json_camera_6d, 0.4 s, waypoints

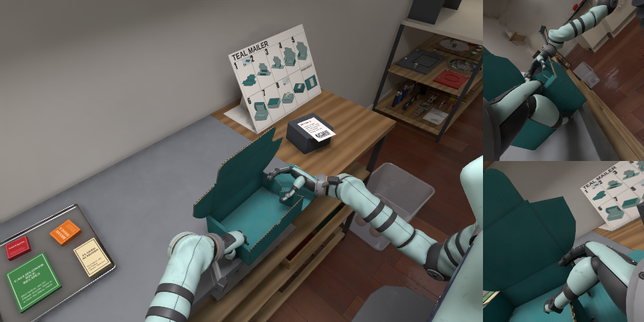R 96 68 881, -92 37 -14, -38 -70 61, 61, tips 5 -9 102, 17 60 105, 7 70 107. L -9 238 787, 12 62 78, -65 64 -41, 5, tips 12 -32 103, 17 -50 105, 4 -51 105. Base. Camera 1575, 0 -73 -68
{"right": {"position": [0.096, 0.068, 0.881], "rotation": [-0.128, -0.615, -0.778, -0.377, -0.695, 0.612], "gripper": 0.061, "thumb": [0.005, -0.009, 0.102], "index": [0.017, 0.060, 0.105], "middle": [0.007, 0.070, 0.107]}, "left": {"position": [-0.009, 0.238, 0.787], "rotation": [0.746, 0.458, -0.483, -0.654, 0.637, -0.407], "gripper": 0.005, "thumb": [0.012, -0.032, 0.103], "index": [0.017, -0.050, 0.105], "middle": [0.004, -0.051, 0.105]}, "base": [0.000, 0.000, 0.000]}

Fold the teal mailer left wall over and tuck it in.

{"right": {"position": [0.096, 0.071, 0.886], "rotation": [-0.132, -0.626, -0.769, -0.376, -0.686, 0.623], "gripper": 0.060, "thumb": [0.003, -0.010, 0.101], "index": [0.017, 0.060, 0.105], "middle": [0.003, 0.064, 0.106]}, "left": {"position": [-0.008, 0.241, 0.793], "rotation": [0.741, 0.462, -0.488, -0.659, 0.642, -0.393], "gripper": 0.000, "thumb": [0.013, -0.037, 0.102], "index": [0.018, -0.048, 0.105], "middle": [0.004, -0.049, 0.105]}, "base": [0.000, 0.000, 0.000]}
